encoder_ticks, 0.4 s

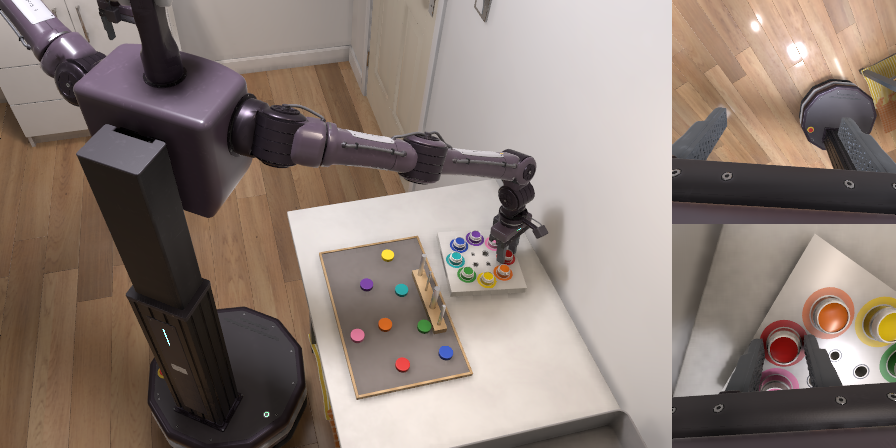R joints 59 61 -93 24 -62 11 -5, 368 -718 41, -7 -14 -99, -90 44 0, 39. L joints -20 124 16 103 -75 29 118, 437 421 343, 0 0 -100, 0 -100 0, 110. Torso joints 819. Base. Camera -688 -643 1302, 59 23 -77, 38 -92 2
2720,2741,990,2322,1344,2178,1993,39,1819,3456,2231,3221,1199,2376,3389,110,819,0,0,2048

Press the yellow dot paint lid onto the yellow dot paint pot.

2736,2866,1040,2538,1314,2092,2052,39,1821,3455,2230,3223,1198,2375,3389,110,819,0,0,2048
